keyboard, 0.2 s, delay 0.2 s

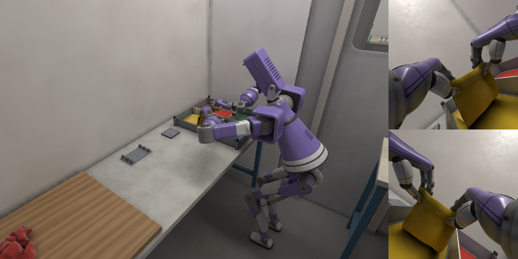R 108 822 1626, -73 63 27, -59 -78 22, 6, tips 17 35 125, 23 56 127, 4 55 126, -12 52 121. L 50 820 1545, -35 63 70, 28 78 -56, 4, tips 18 -36 125, 21 -58 127, 4 -54 126, -13 -47 122. Base. Camera 1760, -1 52 85, 100 2 0

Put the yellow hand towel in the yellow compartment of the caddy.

R> d5 f14 s4 k2 q1 l6 x6 L> d5 f15 s4 k6 e1 l3 x4
